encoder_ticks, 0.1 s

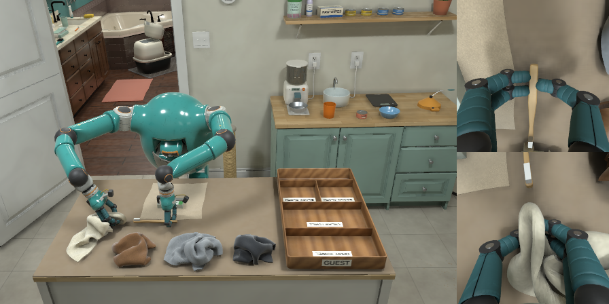R joints 115 63 -85 75 124 -65 30, 628 -137 823, 1 50 -87, 100 -2 0, 3, tips 0 -8 143, 12 11 145, -12 11 146. L joints 124 44 -90 70 -77 81 53, 619 87 807, 0 0 -100, 100 3 0, 6, tips 0 12 129, 12 -10 130, -12 -11 129. Torso joints 336. Base. Camera 1940 464 1878, -87 -9 -48, -8 100 -3
3353,2767,1083,2900,3461,1309,2388,3,0,-8,143,12,11,145,-12,11,146,3458,2551,1019,2842,1169,2973,2649,6,0,12,129,12,-10,130,-12,-11,129,336,0,0,2048

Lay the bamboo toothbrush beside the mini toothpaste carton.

3352,2767,1083,2899,3461,1310,2388,0,0,-3,141,12,6,144,-12,5,144,3463,2577,1022,2869,1171,2979,2651,0,0,-1,121,12,0,123,-12,1,122,336,0,0,2048
